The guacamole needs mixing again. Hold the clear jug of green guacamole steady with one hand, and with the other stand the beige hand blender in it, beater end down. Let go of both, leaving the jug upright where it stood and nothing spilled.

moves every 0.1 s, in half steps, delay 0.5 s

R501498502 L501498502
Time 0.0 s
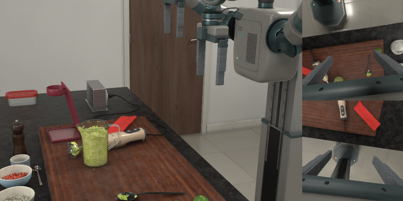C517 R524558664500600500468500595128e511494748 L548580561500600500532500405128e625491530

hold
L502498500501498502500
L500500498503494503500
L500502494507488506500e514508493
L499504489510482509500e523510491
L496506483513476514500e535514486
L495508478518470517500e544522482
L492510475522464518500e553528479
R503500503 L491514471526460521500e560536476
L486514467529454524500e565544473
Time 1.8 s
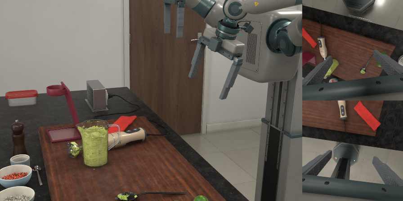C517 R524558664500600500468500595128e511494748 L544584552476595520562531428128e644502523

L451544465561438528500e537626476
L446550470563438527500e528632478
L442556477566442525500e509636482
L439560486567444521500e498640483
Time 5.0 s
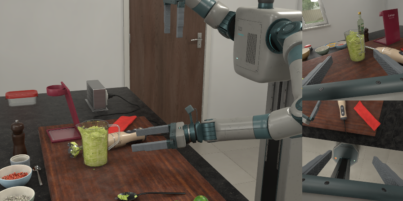C517 R524558664500600500469500595128e511494748 L486637570402517508508500600128e617594518

hold
hold
hold
R498502500498504500500
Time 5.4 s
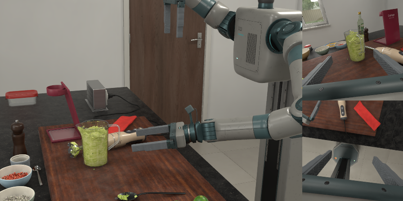C517 R524558664500600500469500595128e511494748 L486637570402517508508500600128e617594518

R495508495498508500500
R490516489496514499500
R486524484496520499500
R481532479494526499500
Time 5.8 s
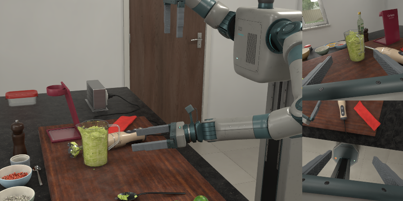C517 R524558664500600500469500595128e511494748 L486637570402517508508500600128e617594518

R476540471493532496497
R470548465491538496500
R465554460491544496500e482522481
R463556459491548496500e482520481
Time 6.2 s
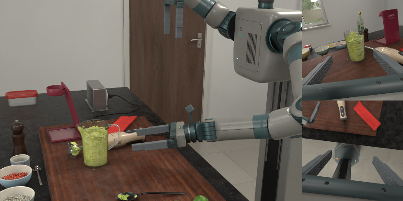C517 R523559663501600499472501596128e511494748 L486637570402517508508500600128e617594518

R463556458488550497497e484520481
R463556459488550497500e482524481
R463558459488550497500e482526481
R463556459488550497500e484524481
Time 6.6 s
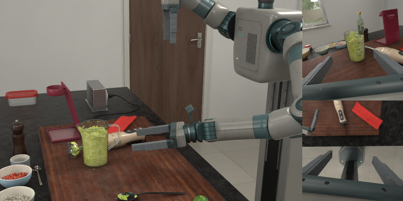C517 R520564659502600497484504599125e508497746 L486637570402517508508500600128e617594518

R465554460489550495497
R464552462489550495500
R466552464489550495500
R466552464488550497500
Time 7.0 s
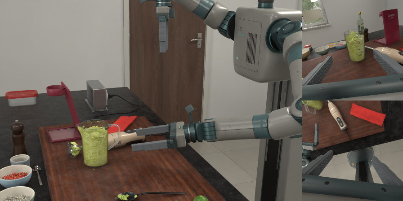C517 R513574652503600491513509599122e506500743 L486637570402517508508500600128e617594518

R466552464488550497497
R467552467488550497500
R467552467488550497500e490518475
R469552469489550495500e492514475
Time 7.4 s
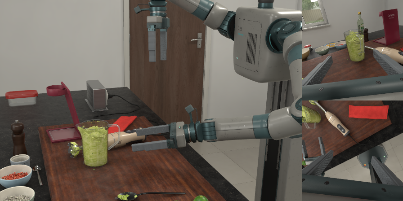C517 R508583645502599485540513591119e504503740 L486637570402517508508500600128e617594518

R469550469489550495500e490516473
R468548471489548495500
R470546472488550497496
R470546474488550497500
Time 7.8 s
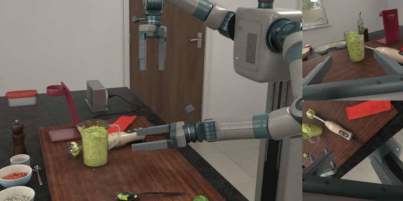C517 R502591639499598479563517576116e502507737 L486637570402517508508500600128e617594518

R472546474488550497495
R472546474489550495500
R473544477489550495500
R473544477489550495500e497512464
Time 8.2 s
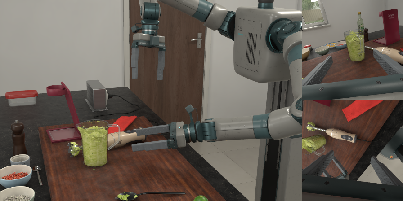C517 R497599634496597474581518556116e500509733 L486637570402517508508500600128e617594518

R473544478491550496497e497514462
R473542478490550498500
R474542479490550498500
R474542481488550497500 L501496502
